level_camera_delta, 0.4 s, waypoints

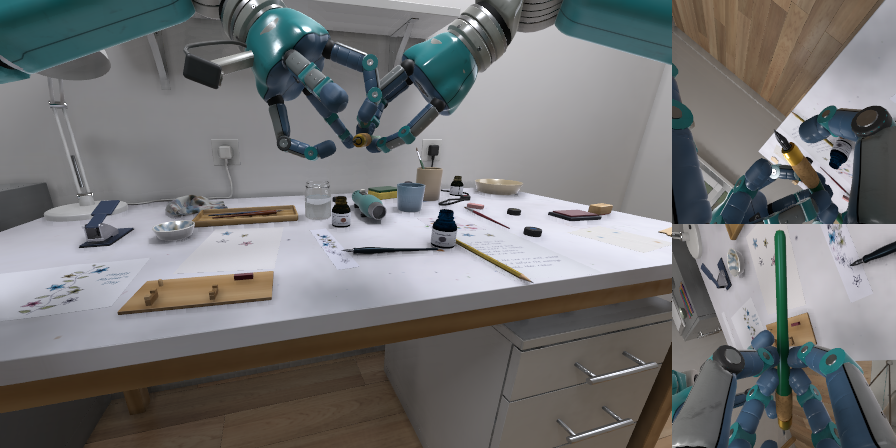R 45 -3 358, -71 68 20, 27 52 -81, 11, tips 0 -12 122, 11 0 122, 0 13 123, -13 0 123. L 15 -3 286, 65 74 -16, -76 65 -3, 33, tips 0 24 112, 95 0 109, 0 -23 111, -92 0 113. Base. Head 6 17. Camera 940, 0 29 96, 100 0 0

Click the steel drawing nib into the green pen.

R500500500500500500489t500514491i479503486m500477486r522502486 L430480510500500500516t500508501i501500499m500491501r496500496 B499500500 E500500
